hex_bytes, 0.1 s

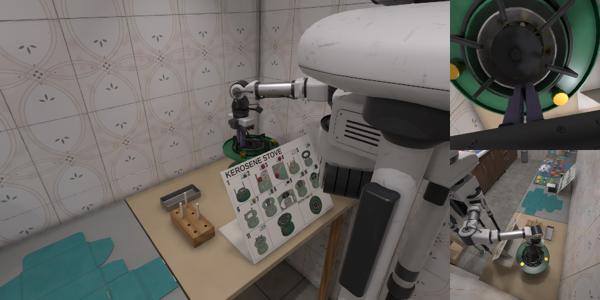R 47 463 964, 0 100 0, 59 0 -81, 5. Base. Camera 671, -2 45 89, 100 5 0

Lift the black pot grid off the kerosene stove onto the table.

8007FA7E0800800800FFF800800800
